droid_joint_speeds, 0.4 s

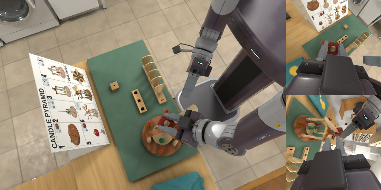R joints -35 22 52 110 -8 -69 -97, 401 87 292, 66 62 -43, 24 37 90, 21. L joints 15 29 32 102 -78 -44 22, 509 153 298, 51 -57 -65, -74 -67 0, 34. Torso joints 901. Camera 610 260 932, -10 -33 -94, -92 39 -4

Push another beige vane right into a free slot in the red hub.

[0.15, 0.00, 0.13, 0.15, 0.39, -0.10, 1.22, 0.75, -0.21, -0.30, 0.32, 0.15, 1.12, 0.11, -0.39, 0.64, 0.000]
